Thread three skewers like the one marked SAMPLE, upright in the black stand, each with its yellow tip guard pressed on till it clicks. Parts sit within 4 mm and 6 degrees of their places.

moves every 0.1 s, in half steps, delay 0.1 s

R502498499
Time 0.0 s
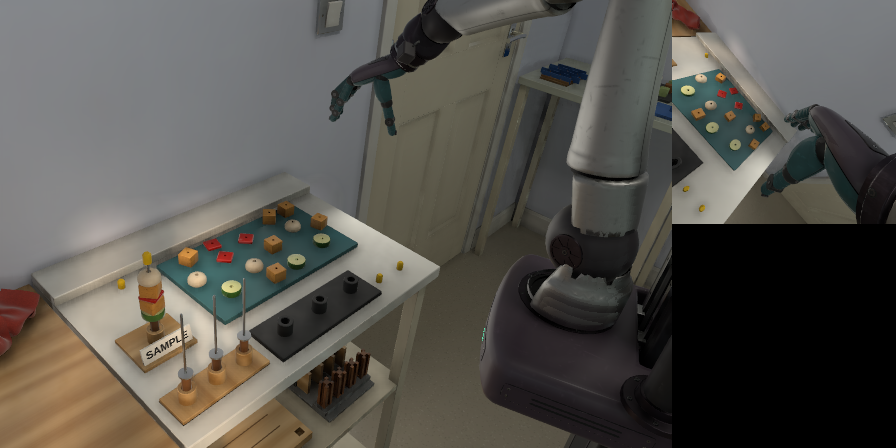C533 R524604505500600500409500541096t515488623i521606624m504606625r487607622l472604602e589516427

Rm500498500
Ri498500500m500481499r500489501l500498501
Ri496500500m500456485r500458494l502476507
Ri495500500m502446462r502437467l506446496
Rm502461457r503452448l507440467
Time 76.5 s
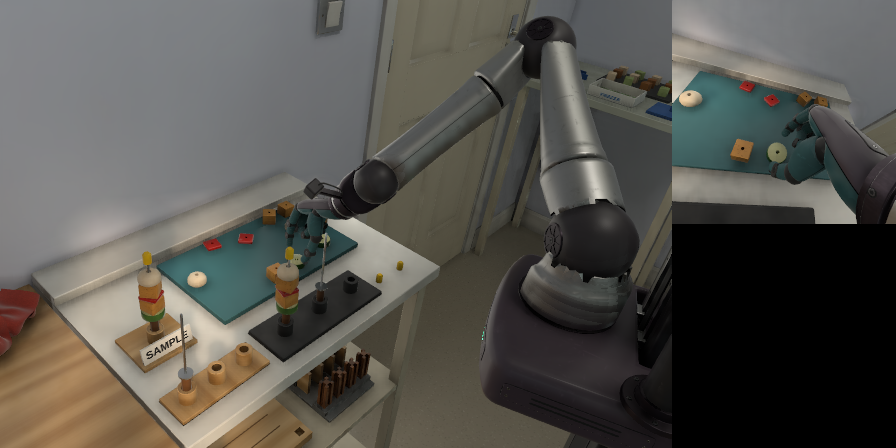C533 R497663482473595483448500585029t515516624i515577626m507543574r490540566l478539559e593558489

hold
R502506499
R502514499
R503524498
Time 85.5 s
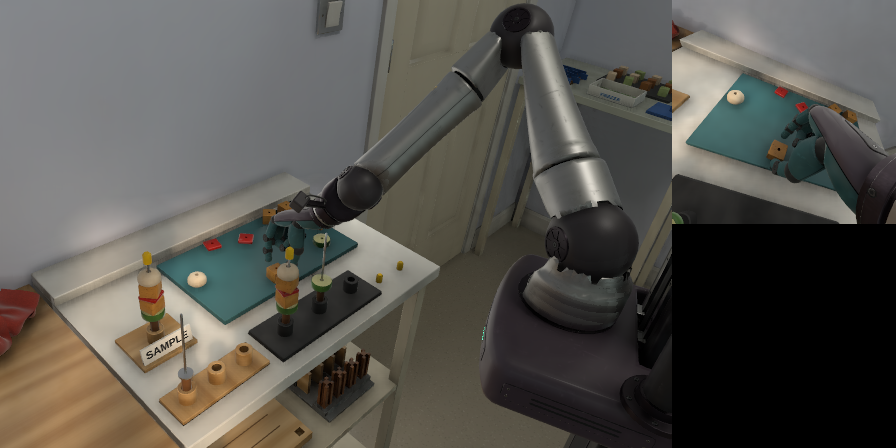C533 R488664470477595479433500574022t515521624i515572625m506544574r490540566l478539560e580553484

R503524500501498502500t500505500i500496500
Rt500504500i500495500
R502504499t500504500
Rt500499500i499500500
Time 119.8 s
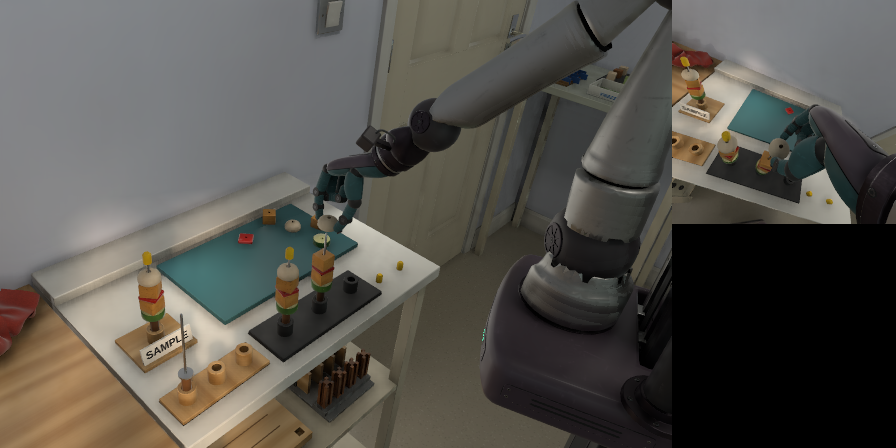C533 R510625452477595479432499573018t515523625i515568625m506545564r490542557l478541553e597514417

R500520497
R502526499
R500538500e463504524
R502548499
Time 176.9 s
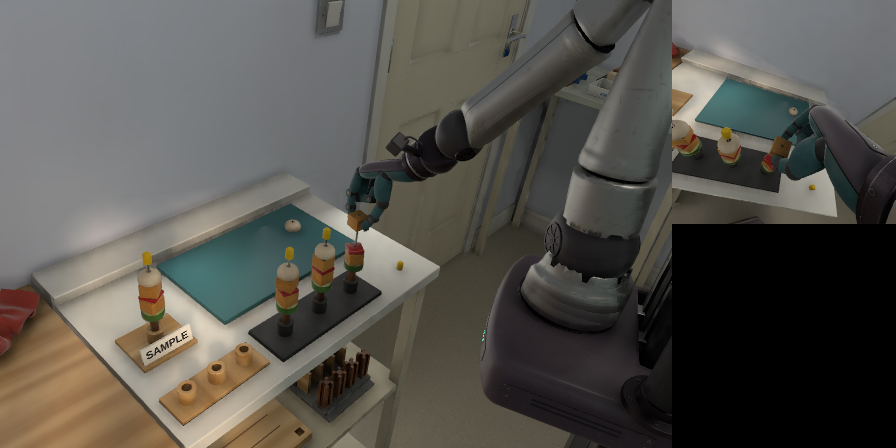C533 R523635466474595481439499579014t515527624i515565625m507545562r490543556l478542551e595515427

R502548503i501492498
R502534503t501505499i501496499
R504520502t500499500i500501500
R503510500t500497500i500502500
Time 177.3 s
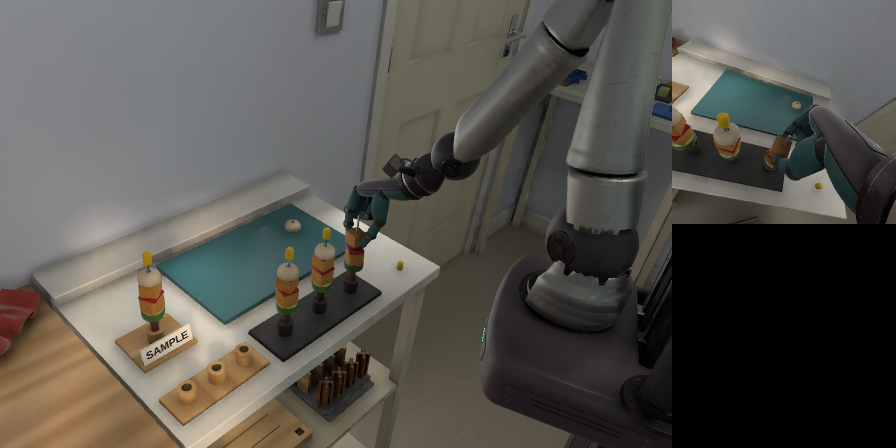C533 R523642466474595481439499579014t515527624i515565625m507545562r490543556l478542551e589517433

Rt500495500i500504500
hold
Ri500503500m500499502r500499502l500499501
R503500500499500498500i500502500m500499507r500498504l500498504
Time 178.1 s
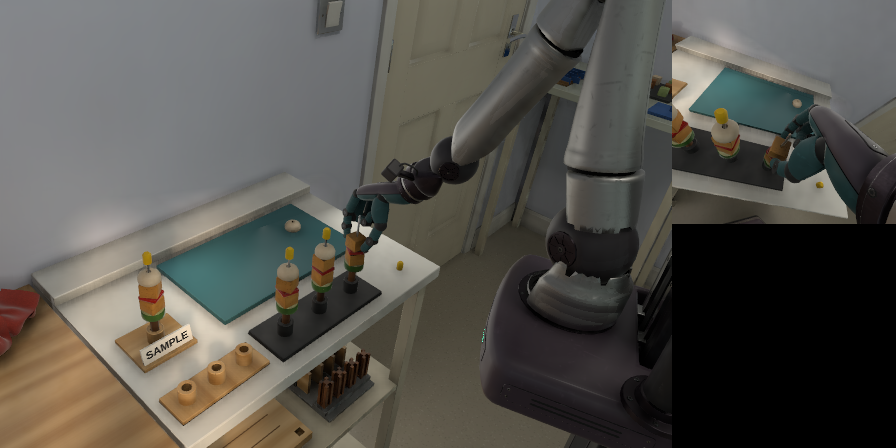C533 R524644467475595481439500579022t515521624i515572625m506543571r490540562l479539555e588517434

R520498515m500500502r500500502
R526502536500502500500l500500502
R524508555500504500500r500499501
R506516575500506500500
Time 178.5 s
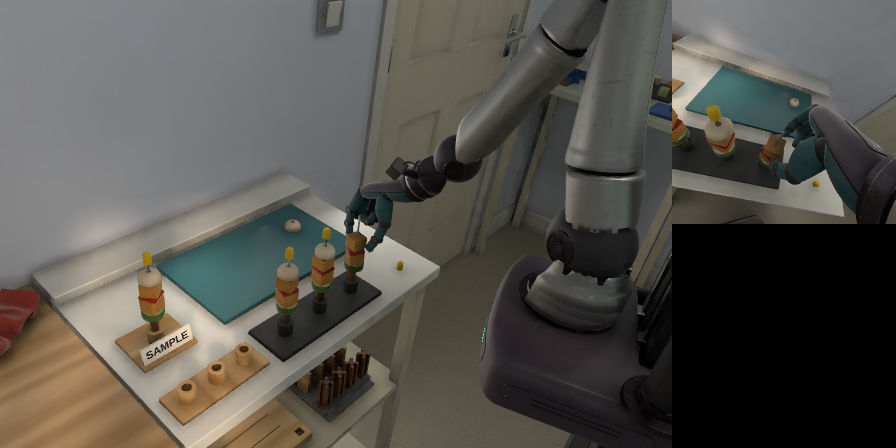C533 R526644469475595481440500580027t515518624i515576625m506543574r490541565l478539559e590517435

R488522587500506500500r500500501
R464528593500508500500
R445532598502508499500
R428536596502510499500
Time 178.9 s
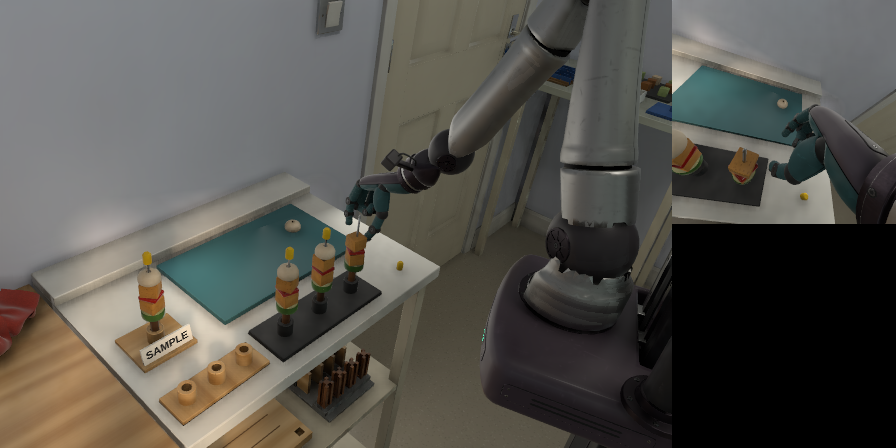C533 R525647483474595481442500582027t515517624i515576625m506543574r490540566l478539559e588521447

R417538592503510500500
R412540586503512500500
R410538580503512500500
R414534572502512499500
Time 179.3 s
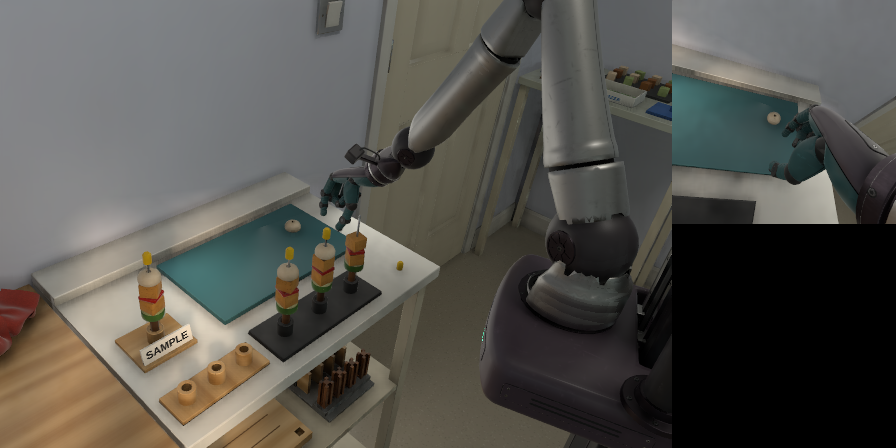C533 R511654499473595483447500585027t515517624i515576625m506543574r490540566l478539559e577530458

R421530561502510499500
R437522546
R454514532501504502500
R474508518501504502500
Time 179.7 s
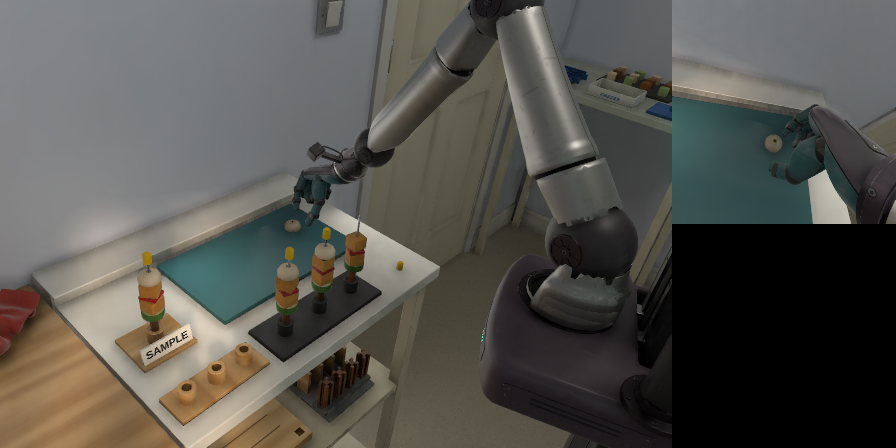C533 R497660511473595485452501588027t515517624i515576625m506543574r490540566l478539559e564538463

hold
hold
hold
hold
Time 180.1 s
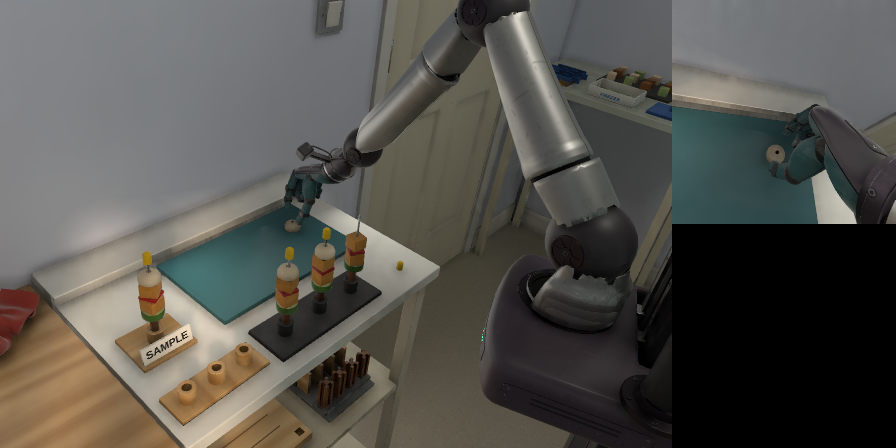C533 R494661513472595485453500588027t515517624i515576625m506543574r490540566l478539559e561541464

hold
hold
hold
R503496498
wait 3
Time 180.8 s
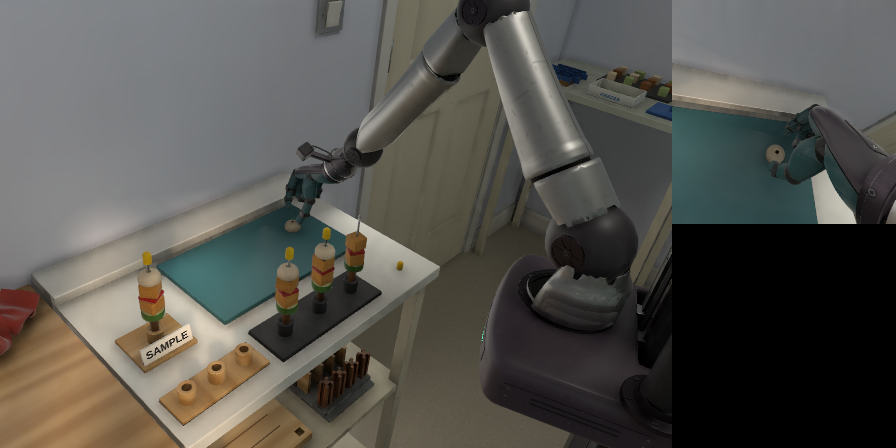C533 R494661513472595486454500589027t515517624i515576625m506543574r490540566l478539559e561540464

R502500499
R500508500
R500518500
R500532500
R502538499t500505500i500496500
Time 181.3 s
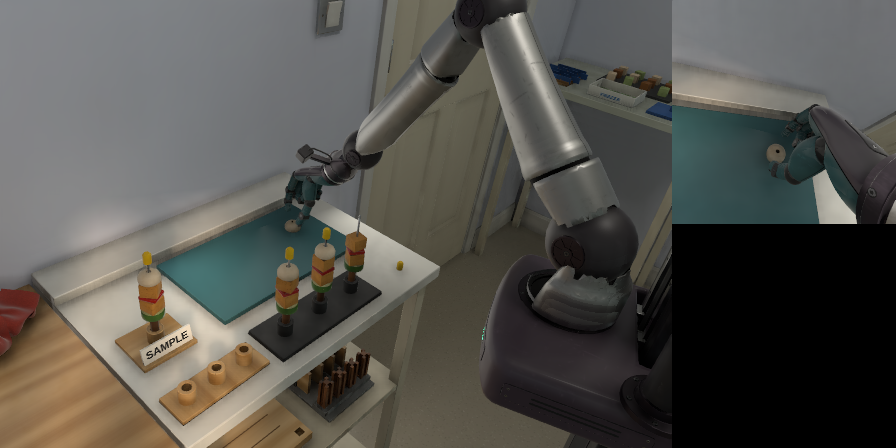C533 R494663513472595486454500589027t515517624i515576625m506543574r490540566l478539559e560541464

R502534499
R502524499i500496500
R501512502t500504500i500496500
hold
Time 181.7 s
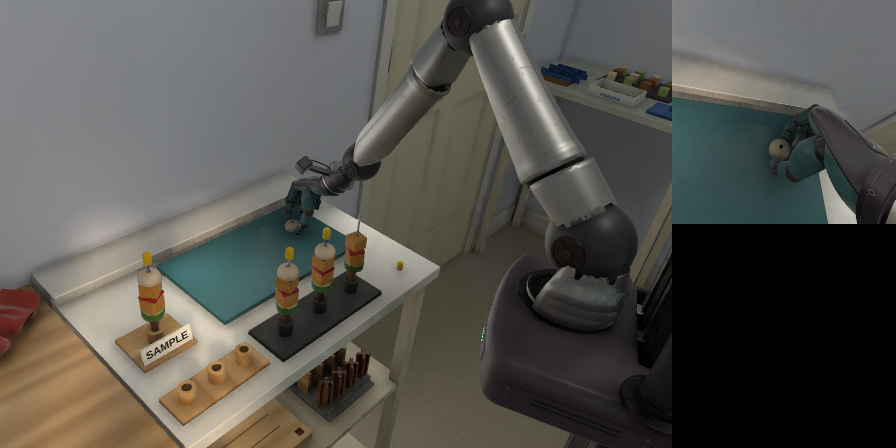C533 R494668513472595486453500588021t515522624i515572625m506543574r490540566l478539559e557545466

Rt500504500i500496500
R502502499t499500500i500501500
Rt500504499i501497499m500500499r500500499
Rt500507499i501494499m500500497r500500497l501500497
hold
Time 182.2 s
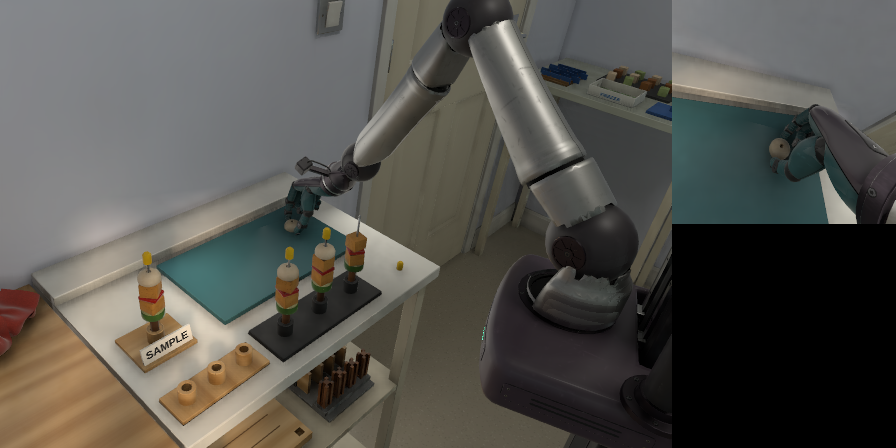C533 R494669513472595486453500589019t516523624i516570625m506543574r490540566l478539559e557545466

Rm500500497r500500497
Rt500507499i500494499m500500497r500500497l500500498e505502506
Rt500508499m500500497l500500498e514504514
Rm500500497r500500497l500501498e522504521
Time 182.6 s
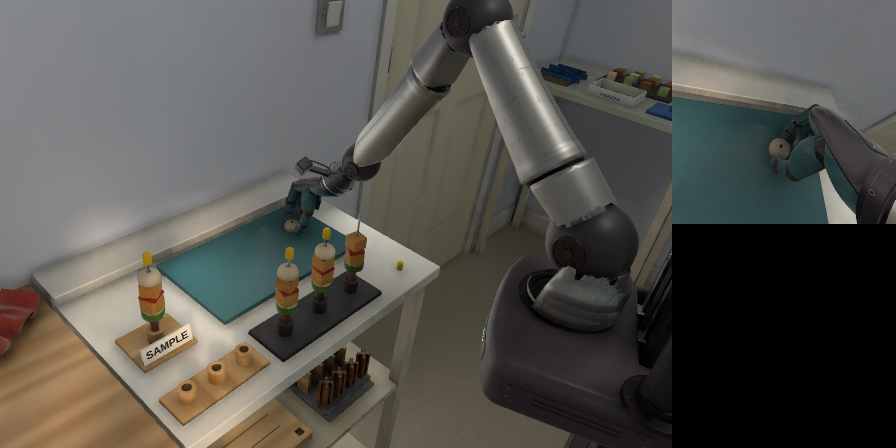C533 R494669513472595486453500589018t516523624i516569625m506543570r490540562l479539556e557545466

Rm500500497l501501498e524506524
Re526506523
Rm500501498r500501498l500501498e526508523
Re526508523
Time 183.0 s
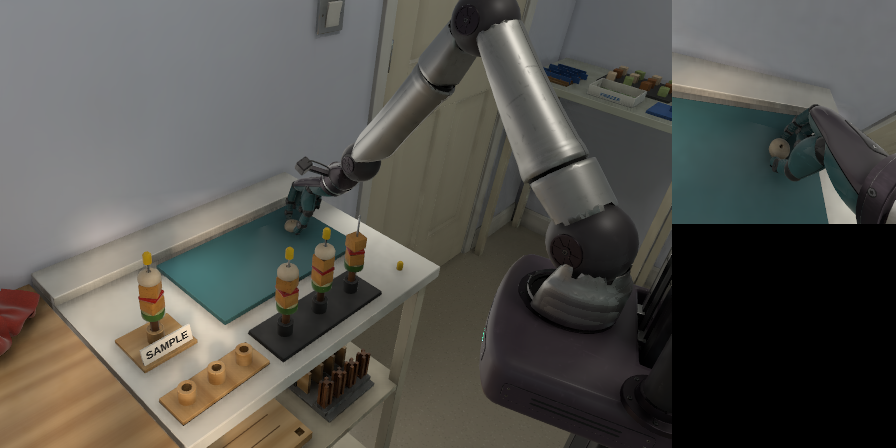C533 R494669513472595486454500589018t516524625i515569625m506543566r490540559l479540553e562546471

Re527510524
Rr499502499e528510526
Re531512526
R502496499e526508520
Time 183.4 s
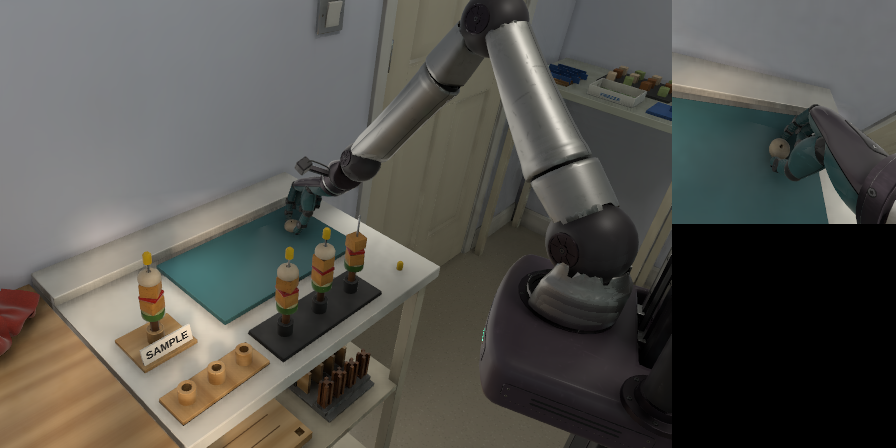C533 R494669513472595486454500589018t516524625i515569625m506544565r490542557l478541552e566547474

R502490499e516498507
R502478499t499507498e507486492
R503464498t499504499i500496499r500500501l500500501e502474478
R513450487t500504499m500500502r500499502e509460467
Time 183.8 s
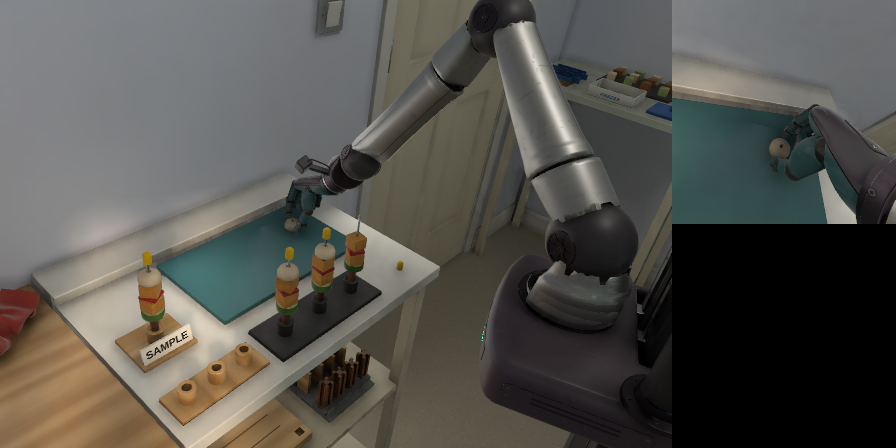C533 R494667513473595486454500589018t515524625i515569625m506544565r490543557l478541552e569547475

R526438472l501499502e523446456
R542428453m500500502r500499502e537434444
R555420438e550426432
R565416428e560422418
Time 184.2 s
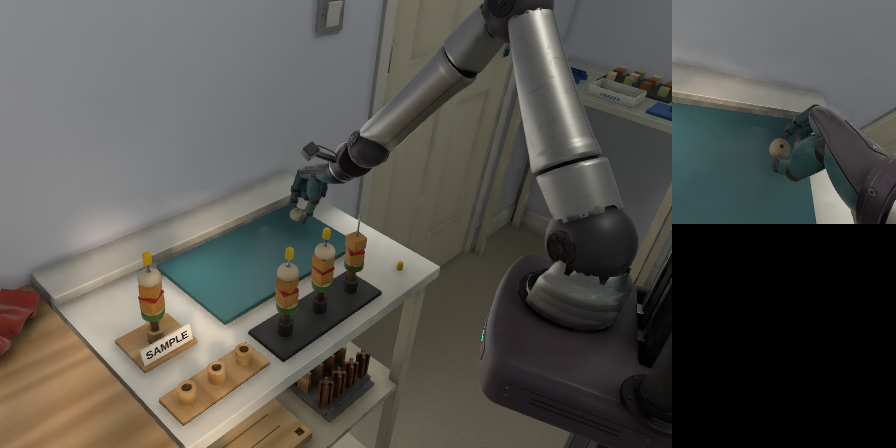C533 R497658509472595486454500589018t515524624i515569625m506544567r490541559l479540554e573538468

R572416420e565422405
R573418416t501505499m500500501e567426392
R574418413t501506499i501495499e567432379
R572422411t501507499i501494499m500500499r500500499
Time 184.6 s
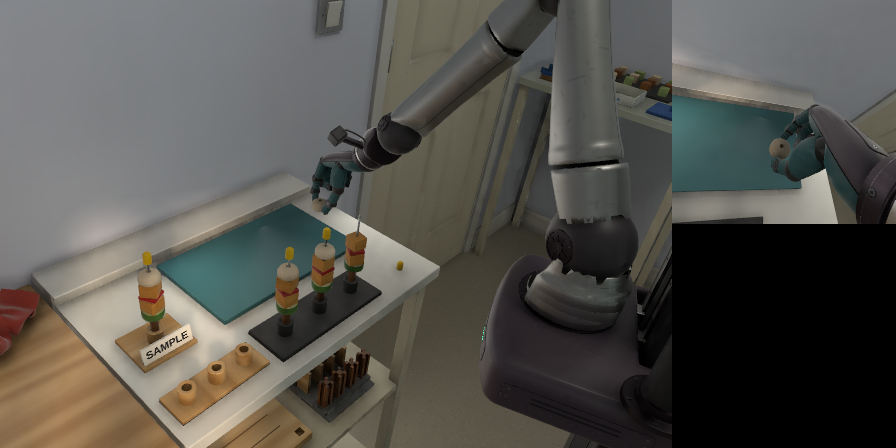C533 R509643496472595486454499589018t515524624i515570625m506544567r490541560l479540554e584525453

R571424410i501493499r500501499l500501499
R562436414m500500498r500501498
R553446422l500501499
R540462435m500500499l500500499
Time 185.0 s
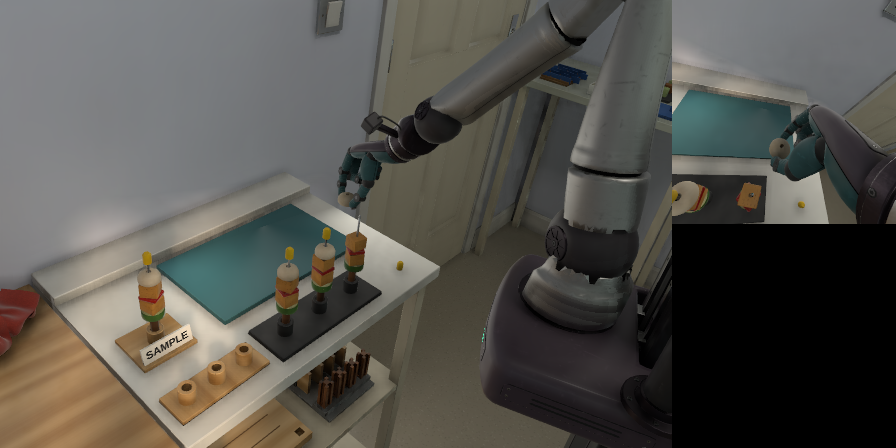C533 R520630481472595486454499589018t515524624i515569625m506544566r490542559l478541553e595516429

R528474449r500500499
R517486463
R508492481t500506499i501494499
Rt500504499i501496499
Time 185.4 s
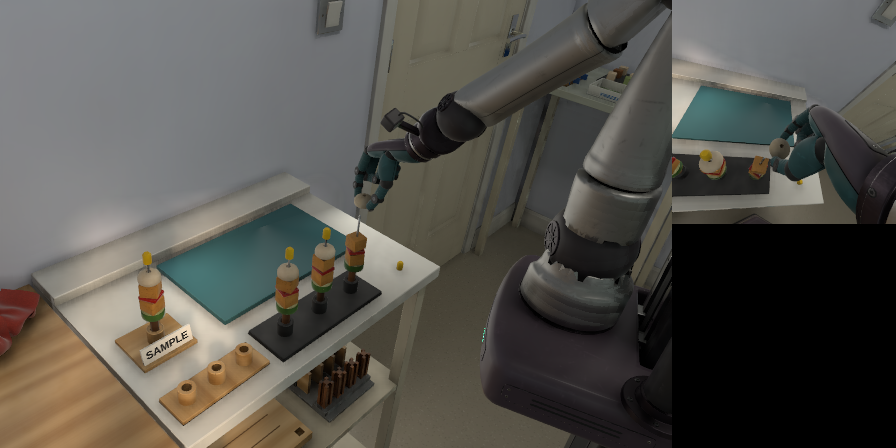C533 R526625471473595486454500589018t515524624i515569625m506544565r490542558l478541553e598514410

Rm500500501r500500501l501500501
Rm500500502r500500502l501499502
hold
hold
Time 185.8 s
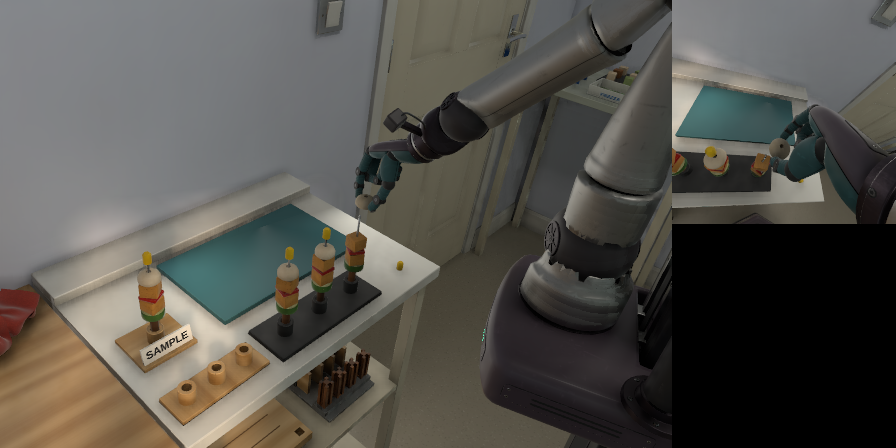C533 R526625471472595486454500589018t515524624i516569625m506544566r490542559l479541553e598514409

R498500491
R493502482
R491504476
R491506476
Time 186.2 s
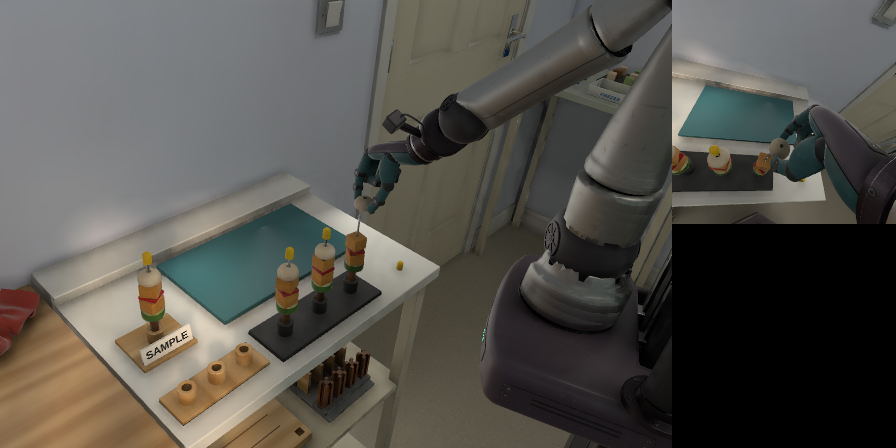C533 R525625469472595486454500589018t515524624i516569625m506544567r490542560l479540554e598514408

R495510484
R498516491499500498500
R500522497
R500526500
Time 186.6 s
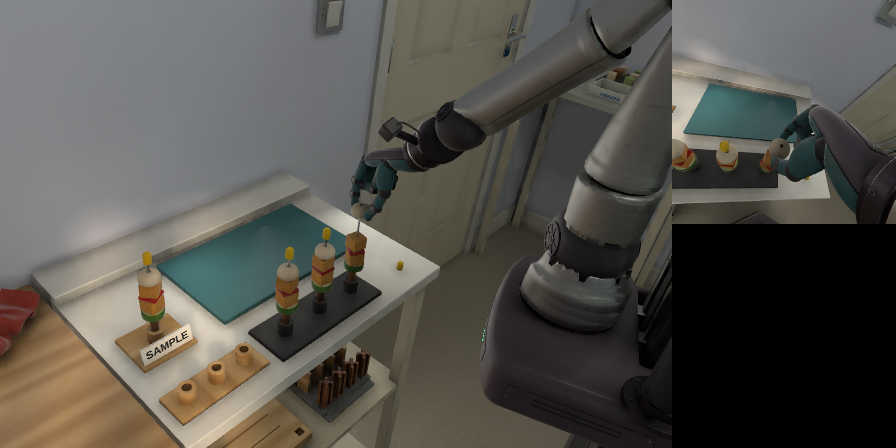C533 R524627466473595486453500589018t515524624i516569625m506544567r490542560l479540554e598514409

R500536500e513502587
R500546500e518508616
R501546502e518514616
R501540502t501503500i500497500m500500501e508516593
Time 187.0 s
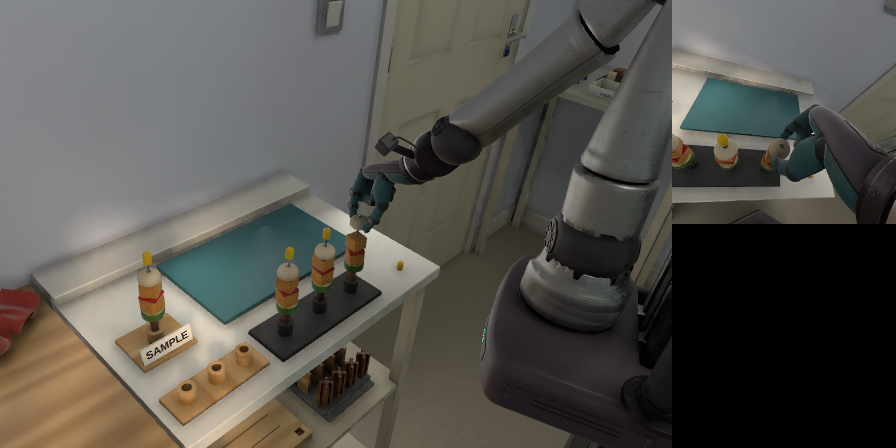C533 R524633466473595485454501589018t515524624i516569625m506544567r490542560l479540554e599514422

R502528499t500501500i500499500m500500501e502514560
R502518499t500499500i500501500m500500499e500508538
Rt500497500i500503500m500500499e499504518
Rt500495500i500505500
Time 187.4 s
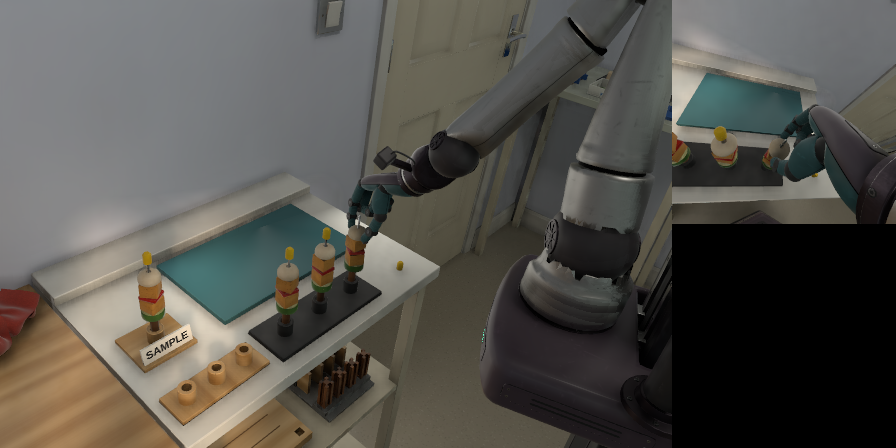C533 R524638466473595485454501589020t515522624i515571625m506544567r490542560l479540554e600517435

Rm500500501
Rt500497500m500500504r500499503l500500502
Ri500501500m500500505r500499504
R503500500i500501500m500500505r500499504
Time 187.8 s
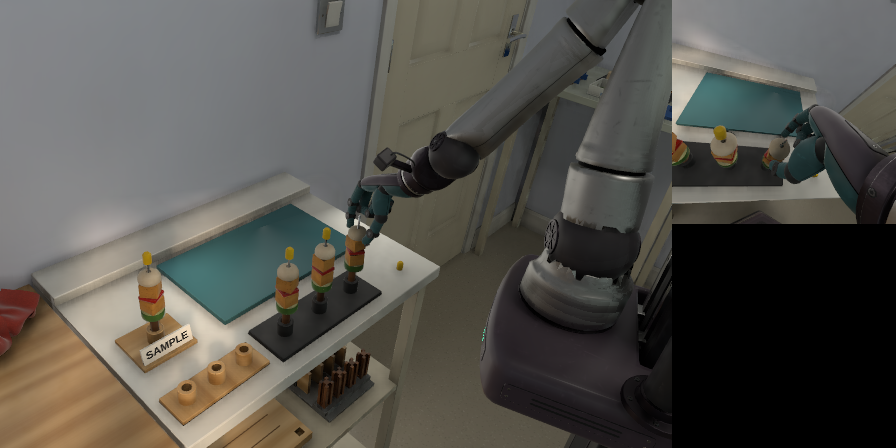C533 R524639466473595485453500589027t515518624i515575625m507544570r490541562l479540556e600517436

R515504509r500499503l500500502
R529510520502502499500m500500502r500500502
R547524534503504495500l500500502
R559540542505504493500t500505500i500494500r500500501l501499502
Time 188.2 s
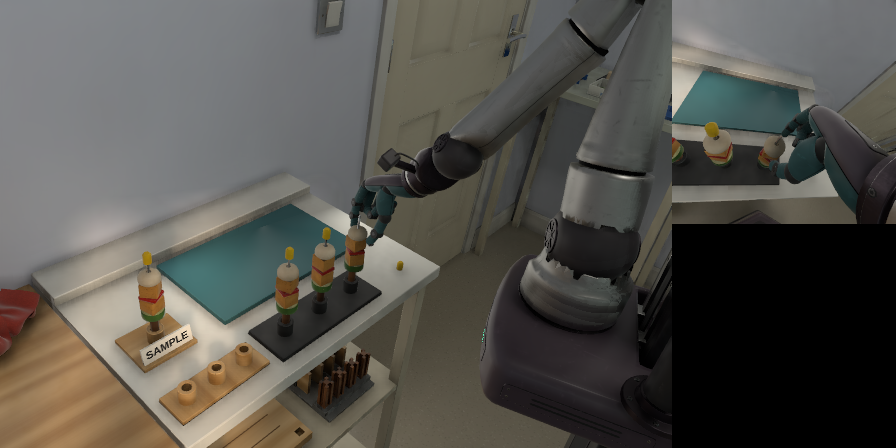C533 R527640468473595486454500589027t515518624i515576625m506544574r490540565l478540558e601517437

R568558550505506491500i500490500
R572568555505506491500t500505500i500495500
R572574558506506488500t500504500i500495500
R571576556506506488500t500504500
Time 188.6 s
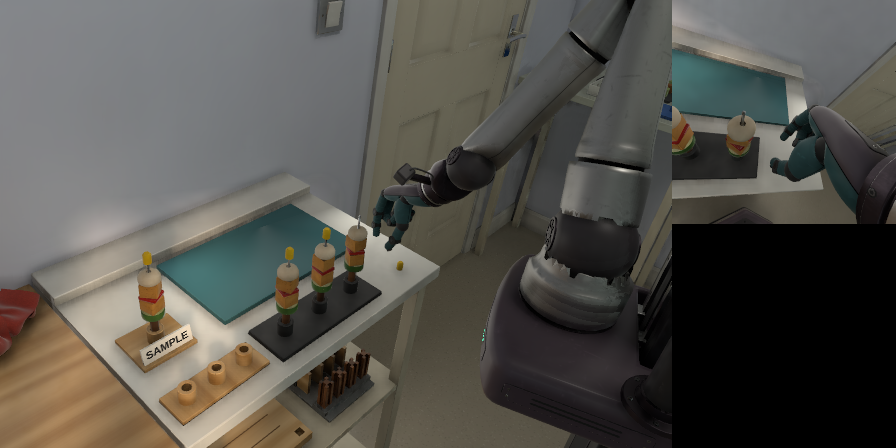C533 R539650477478597489457500590019t515523625i515569625m507544574r490540566l479539560e607522450

R564572551505506491500t500505500
R556566545505506491500t500504499i500496499
R542550536505506493500t500501500i500499500e527550556
R527534524503504495500t500501500
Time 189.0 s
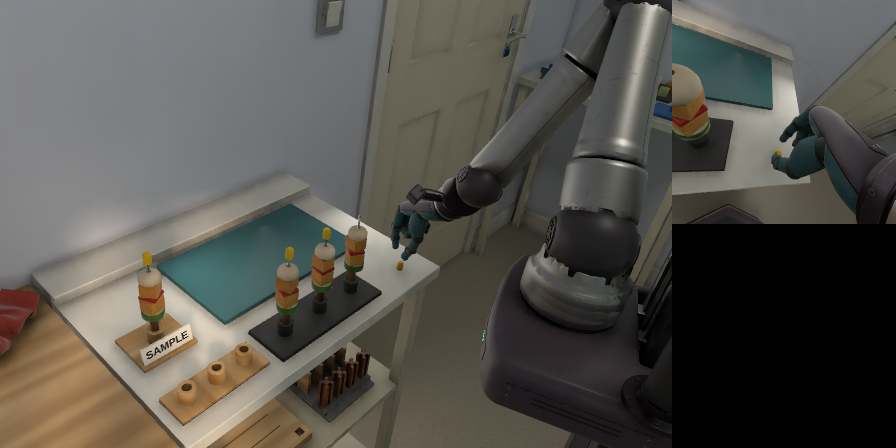C533 R549662486483598493460500592011t515528624i515564625m507544574r490540566l479539560e613533465

R514518512
R508506504
hold
hold
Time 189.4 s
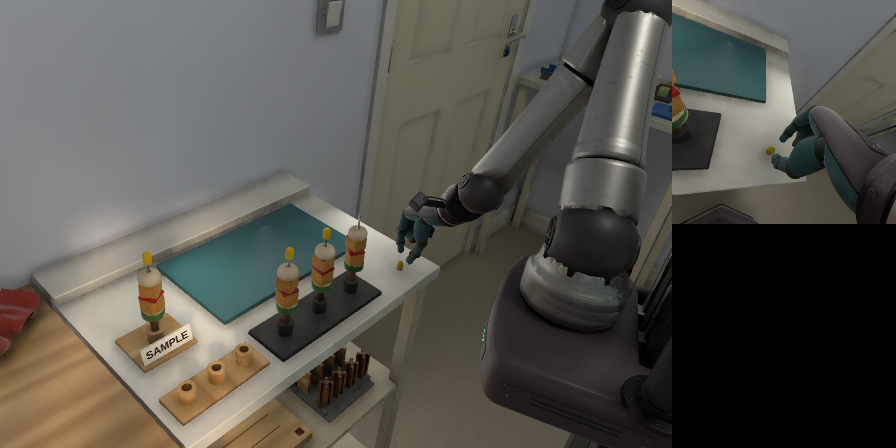C533 R552665488485599494461500592011t515528624i515565626m507544574r490540566l479539560e615537470

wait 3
R499500498
R497500500
hold
hold
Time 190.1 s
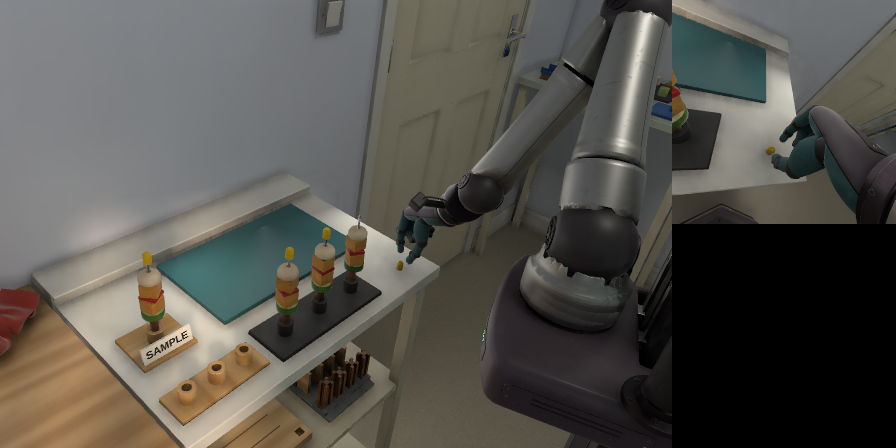C533 R552665488485599494461500592011t515528624i515565626m507544574r490540566l479539560e615537470

hold
R496506495
R492514493502500499500
R491524492
R492528493t500505500i500495500
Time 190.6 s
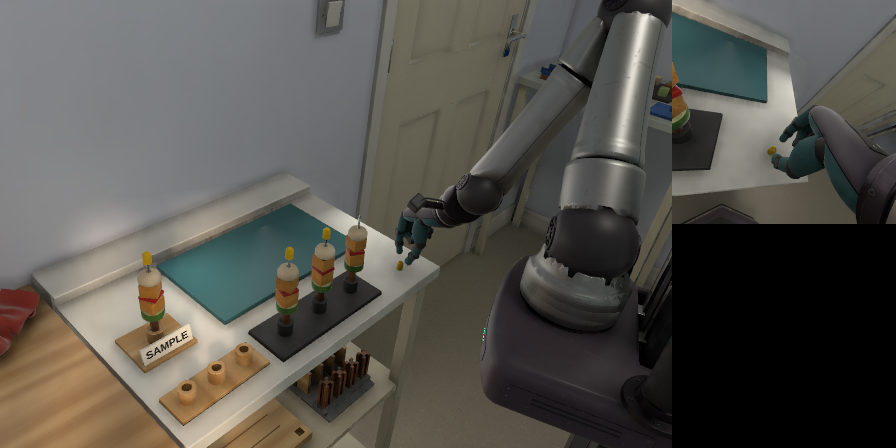C533 R551667488485599494461500592011t515528624i515565626m507544574r490540566l479539560e614540473

R495526497
R498520497i500494500
Rt500504500i501494500
R500504497t500504500i501494500
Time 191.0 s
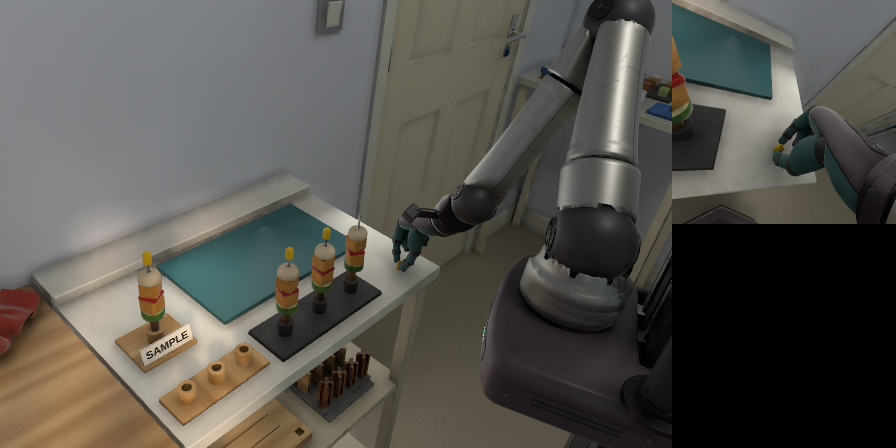C533 R550671488485599494461499592004t516533624i516560626m507544574r490540566l479539560e613544477

Rt500501499i501497499
Rt500506498i501493497m500500499r500500499l500500499
Rt500510497i501489496m500500497r500500497l500500497
Rt501512496
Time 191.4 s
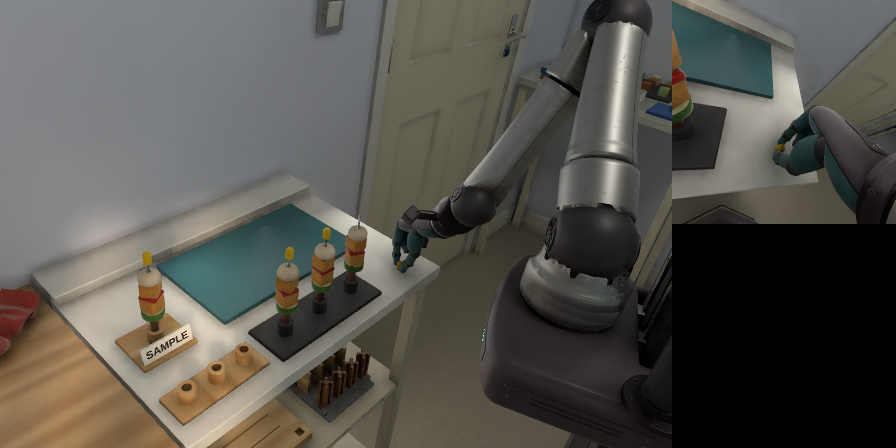C533 R550671487485599494461499592002t515534624i516557625m507544573r490540566l479539559e613544478

Ri502489496m500500497r500500497l501501497
Rm500500497r500500497e485492497
R500500500m500500497r500500497l501501498e457478488
Rm500500497r500500497l500500498e433466480
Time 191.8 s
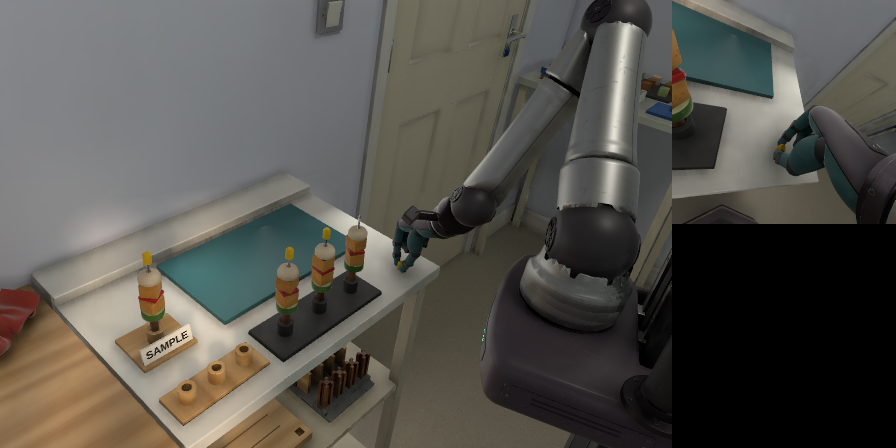C533 R550671487485599494461500592001t515535624i516557625m507544570r490540562l479540556e612544478

Re420462474
Rt502511497m500500497r500501497l500500498e418466471
Re419470470
Rm500500497l500501498e421474468
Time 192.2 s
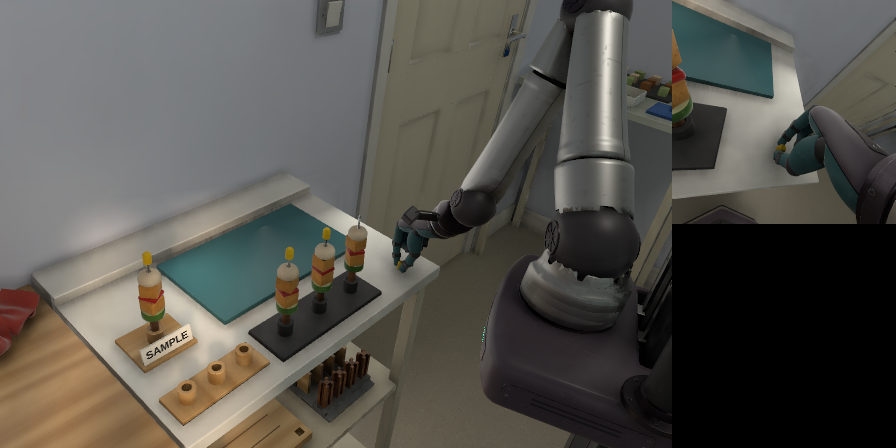C533 R550671487485599495461499592001t515535624i516557625m507544566r490540559l479540553e600539474

Rr499501498e421478468
Re424482469
Re425486468
Rm500501499r500502499l500501500e424490466
